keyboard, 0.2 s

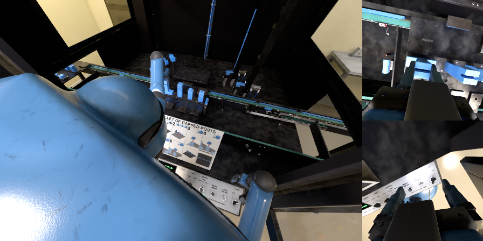R 334 741 112, 5 100 7, 81 0 -58, 94. L -122 571 827, 12 94 32, 94 0 -35, 37. Base. Head 51 53. Camera 854, 0 80 60, 100 0 0

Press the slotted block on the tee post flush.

L> f3 s1 x36
